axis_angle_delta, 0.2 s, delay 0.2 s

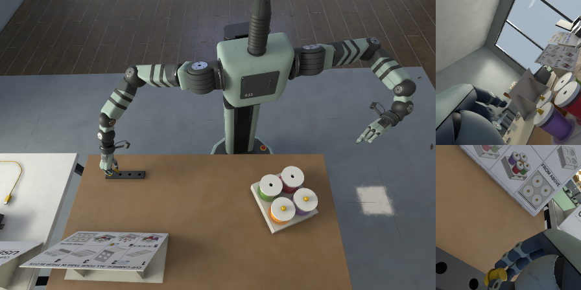R 201 -700 71, 0 1 -100, 88 -48 0, 8, tips 12 28 104, 18 50 106, 3 48 105, -11 43 103. L 356 374 257, 29 -55 -78, -37 69 -62, 61, tips 13 11 103, 13 -89 104, 6 -36 62, -8 -34 56. Base. Camera 734 -228 1106, -48 4 -87, 17 98 -5

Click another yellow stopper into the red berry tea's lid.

right position: 1.2 4.6 6.5; rotation: -0.03 -0.03 1.00 4.4; gripper: 0.0; thumb: 0.2 1.5 -0.5; index: -0.1 -1.2 -0.4; middle: 0.1 -0.4 -0.2; ring: 0.0 0.0 0.0
left position: 0.0 0.0 0.0; rotation: -0.80 0.59 -0.02 0.1; gripper: 6.0; thumb: 0.1 -0.1 0.0; middle: 0.0 0.0 0.0; ring: 0.0 0.0 0.0
